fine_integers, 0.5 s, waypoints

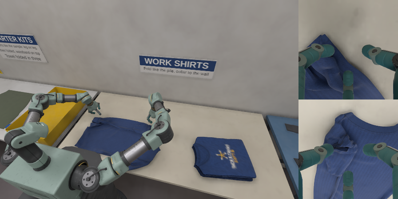R 573 -371 169, 7 1 -100, -97 25 -6, 52, tips 0 -34 147, 30 17 146, -29 17 147. L 645 184 79, 30 0 -95, 95 0 30, 49, tips 0 32 146, 28 -17 147, -28 -16 147. Base. Camera -148 -550 1045, 72 22 -66, 25 -97 -4
57263,-37094,16893,-18884,24343,-478,5202,0,-3403,14654,2957,1701,14646,-2941,1686,14651,64545,18351,7902,20567,20566,3180,4927,0,3249,14649,2830,-1658,14694,-2819,-1640,14692,0,0,0

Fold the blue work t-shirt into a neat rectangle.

53692,-42235,17940,-15441,26496,-586,5243,0,-3335,14675,2922,1647,14663,-2916,1674,14650,61616,18654,7919,20822,20832,2765,4927,0,3233,14646,2832,-1659,14700,-2847,-1679,14633,-6,-2,2
